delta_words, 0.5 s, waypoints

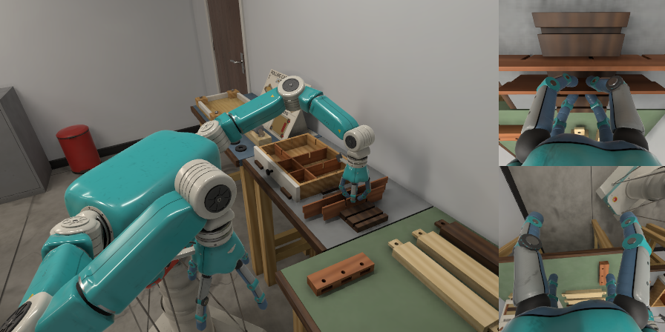R -87 461 373, 0 100 0, 47 0 88, 126, tips 0 -73 123, 72 0 123, 0 72 123, -72 0 123. L 288 651 862, 0 100 0, 38 0 93, 22, tips 0 18 123, 17 0 123, 0 -17 123, -17 0 123. Base. Camera 710, -5 50 86, 100 10 0

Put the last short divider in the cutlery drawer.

R right 0 L down 4 tipaway 0 close 22t500492501i492500500m500509500r508500500 B500500500
